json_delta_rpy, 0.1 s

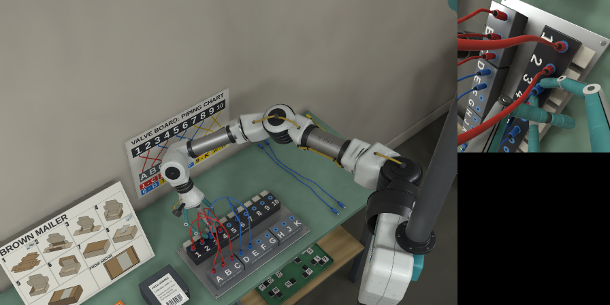R 554 -151 74, -43 13 -89, 70 -58 -42, 46, tips 0 54 154, 16 9 200, -15 9 200. Base. Camera 153 752 1565, 23 -63 -74, -95 -32 -2

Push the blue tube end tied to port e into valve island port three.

{"arm": {"position": {"x": 0.3, "y": 1.0, "z": 4.3}, "rotation": {"roll": 1.5, "pitch": -1.7, "yaw": 0.0}}}
